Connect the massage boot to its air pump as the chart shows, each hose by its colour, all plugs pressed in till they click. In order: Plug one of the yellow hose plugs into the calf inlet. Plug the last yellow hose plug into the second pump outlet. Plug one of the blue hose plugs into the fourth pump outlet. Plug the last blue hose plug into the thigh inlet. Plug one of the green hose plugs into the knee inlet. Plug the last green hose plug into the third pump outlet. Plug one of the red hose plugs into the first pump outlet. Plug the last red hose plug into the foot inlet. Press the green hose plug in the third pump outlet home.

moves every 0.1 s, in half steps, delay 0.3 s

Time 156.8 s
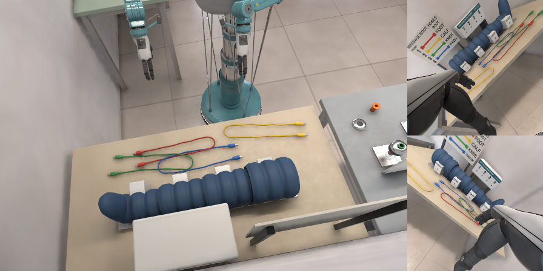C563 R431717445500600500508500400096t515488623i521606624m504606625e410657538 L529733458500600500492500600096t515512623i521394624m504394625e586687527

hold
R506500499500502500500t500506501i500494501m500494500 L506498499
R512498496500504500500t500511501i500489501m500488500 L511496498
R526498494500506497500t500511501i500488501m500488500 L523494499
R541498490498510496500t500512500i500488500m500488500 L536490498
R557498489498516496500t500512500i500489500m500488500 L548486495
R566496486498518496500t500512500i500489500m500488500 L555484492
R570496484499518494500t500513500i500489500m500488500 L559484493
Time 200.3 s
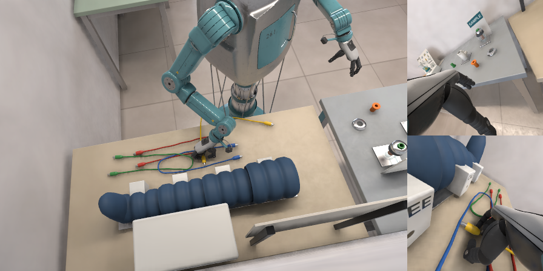C563 R485783363502598478400500492016t517526606i517569607m506544575e461712423 L647749459500600500430500571096t515512623i521394624m504394625e617707548

hold
hold
hold
R500498497
R498498496500498500500
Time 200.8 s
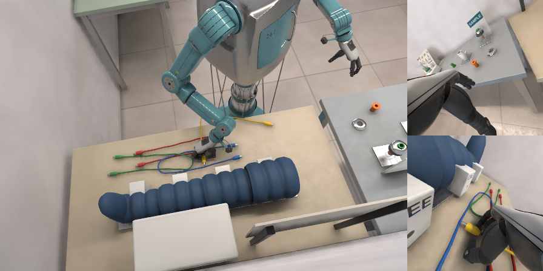C563 R485783363502598478400500492016t517526606i517569607m507544574e461712423 L647749459500600500430500571096t515512623i521394624m504394625e617707548

R497498493
R497500493500496500500
R497500493e493496490
R497500493500496500500m499500501
R497500493
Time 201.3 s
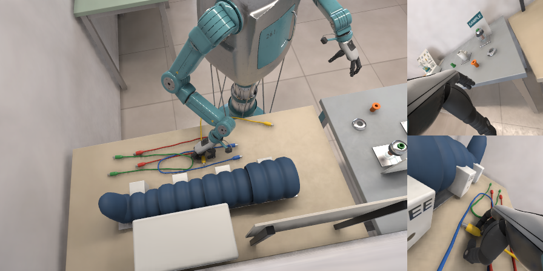C563 R485783362502598478400500491016t517526606i517569607m507544574e460712422 L647749459500600500430500571096t515512623i521394624m504394625e617707548

R496500495
hold
hold
Rt501503500i500498500
Rt501505500i500495500
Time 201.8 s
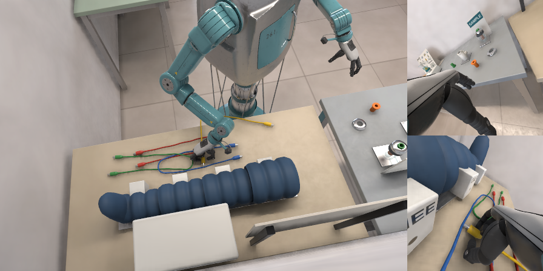C563 R484783360503597478401500489016t517526606i517569607m506544574e459711420 L647749459500600500430500571096t515512623i521394624m504394625e617707548

hold
Ri500495500
Ri501495500
Rt500501500i501495500
Rt500502500i501495500
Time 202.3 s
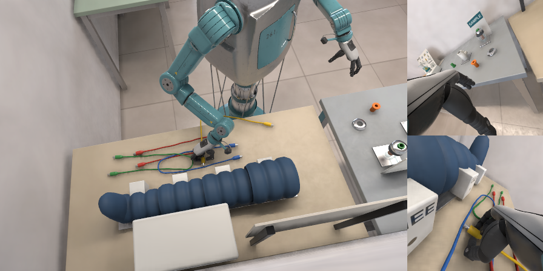C563 R484782360503597478401500489010t518530606i517566608m506544574e459711420 L647749459500600500430500571096t515512623i521394624m504394625e617707548

Ri500501500
Rt500501499i500498499m500500499
Rt501504497i501494496m501500497
Rt501506496i501491495
Ri501493496m500500497
